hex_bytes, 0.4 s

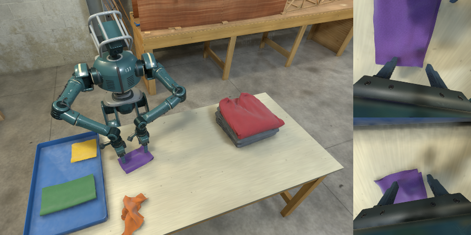R -343 1104 775, 2 100 -4, -52 4 86, 75. L -216 1102 853, -2 100 -6, -52 4 85, 75. Base. Camera 1938, 0 70 71, 100 0 0

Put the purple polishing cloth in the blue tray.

8037EF87C7F28178005098018138817DE80080B50A800800800
